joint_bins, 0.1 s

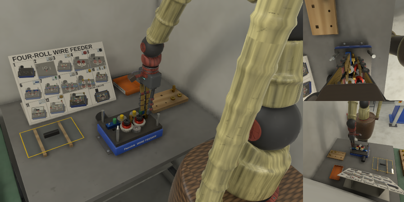R joints -3 12 41 98 0 30 86, 522 31 117, 0 0 -100, -99 -12 0, 23. Torso joints 281. Base. Camera -198 441 726, 71 -42 -57, -46 -88 8

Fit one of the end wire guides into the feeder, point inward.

128 125 126 129 128 132 128 45 128 128 128 128
